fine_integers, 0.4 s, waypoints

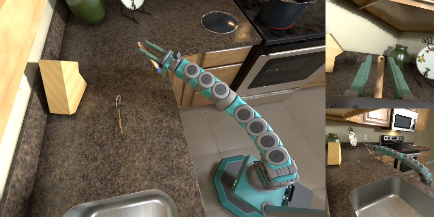R 879 -1 1092, 97 10 24, 7 -99 15, 36. Camera 472 427 1575, 29 -39 -87, -82 -57 -2
87905,-85,109237,18986,2500,24432,3562

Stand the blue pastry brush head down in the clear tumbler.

87177,-309,109331,18999,2511,24411,7563
